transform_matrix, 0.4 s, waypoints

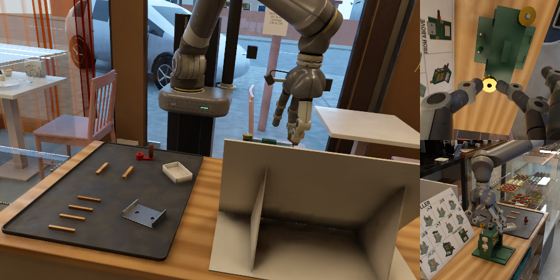R 529 387 190, 0 0 -100, -99 -11 0, 20, tips 0 -24 175, 30 95 176, 0 20 177, -30 97 176. Base. Camera 1291 245 464, -91 -10 -39, -14 99 9
matrix: 0.113 -0.994 0.002 0.529 -0.994 -0.113 -0.001 0.387 0.001 -0.002 -1.000 0.190; gripper: 0.020; thumb: 0.000 -0.024 0.175; index: 0.030 0.095 0.176; middle: 0.000 0.020 0.177; ring: -0.030 0.097 0.176
base: 0.000 0.000 0.000

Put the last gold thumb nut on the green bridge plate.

matrix: 0.098 -0.995 0.002 0.529 -0.995 -0.098 -0.003 0.387 0.004 -0.001 -1.000 0.180; gripper: 0.005; thumb: 0.000 -0.013 0.172; middle: 0.000 0.005 0.171
